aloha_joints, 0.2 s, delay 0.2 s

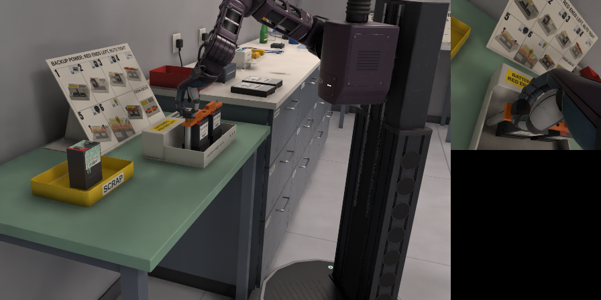R joints 118 -8 -129 81 99 -80 131, 528 36 146, 0 0 -100, 60 -80 0, 22, tips 13 21 104, 20 56 105, 4 56 105, -8 36 47, -18 35 43. Torso joints 628. Base. Camera 677 1200 484, -20 -91 -35, -98 20 4
[2.060, -0.136, -2.254, 1.411, 1.722, -1.401, 2.292, 0.27, 0.013, 0.021, 0.104, 0.020, 0.056, 0.105, 0.004, 0.056, 0.105, -0.008, 0.036, 0.047, -0.018, 0.035, 0.043, 0.628, 0.000, 0.000, 0.000]

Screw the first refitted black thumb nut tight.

[2.033, 0.125, -2.140, 1.730, 1.293, -1.152, 1.894, 0.46, 0.013, 0.015, 0.104, 0.020, 0.065, 0.106, 0.004, 0.064, 0.105, -0.009, 0.034, 0.052, -0.018, 0.034, 0.046, 0.629, 0.000, 0.000, 0.000]
